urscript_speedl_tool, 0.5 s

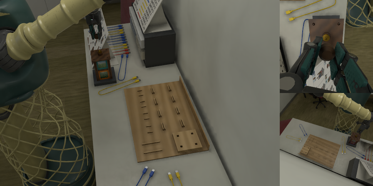R -302 902 1448, 0 100 -1, -99 0 12, 27. Base. Camera 2068, -3 70 72, 100 5 0

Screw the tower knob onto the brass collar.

speedl(in_tool([-0.005, 0.003, 0.058, 0.00, 0.00, 0.00]), a=5)
rq_move(215)
set_base([0.000, 0.000, 0.000])
